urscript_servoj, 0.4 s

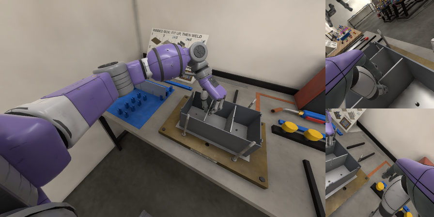R joints 106 67 -46 118 81 -88 29, 489 -251 251, 0 0 -100, 96 30 0, 72, tips 15 -12 123, 16 105 124, 6 44 74, -10 40 66. L joints 106 30 -71 73 114 -80 -66, 541 44 97, -4 -11 -99, 27 96 -11, 0, tips 18 -39 124, 22 -57 126, 5 -52 125, -13 -48 120. Torso joints 372. Base. Camera 173 42 431, 60 36 -71, 52 -85 0
servoj([1.8577, 1.1700, -0.7999, 2.0585, 1.4056, -1.5379, 0.5102]) # right
rq_move(65) # right
set_thumb([0.015, -0.012, 0.123]) # right
set_index([0.016, 0.105, 0.124]) # right
set_middle([0.006, 0.044, 0.074]) # right
set_ring([-0.010, 0.040, 0.066]) # right
servoj([1.8487, 0.5190, -1.2324, 1.2748, 1.9899, -1.3890, -1.1599]) # left
rq_move(255) # left
set_thumb([0.018, -0.039, 0.124]) # left
set_index([0.022, -0.057, 0.126]) # left
set_middle([0.005, -0.052, 0.125]) # left
set_ring([-0.013, -0.048, 0.120]) # left
set_torso([0.372])
set_base([0.000, 0.000, 0.0000])

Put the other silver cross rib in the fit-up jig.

rq_move(66) # right
set_thumb([0.016, -0.011, 0.123]) # right
servoj([1.8476, 0.5190, -1.2328, 1.2747, 1.9898, -1.3886, -1.1603]) # left
rq_move(198) # left
set_thumb([0.016, -0.028, 0.124]) # left
set_index([0.021, -0.066, 0.125]) # left
set_middle([0.005, -0.065, 0.125]) # left
set_ring([-0.013, -0.063, 0.121]) # left
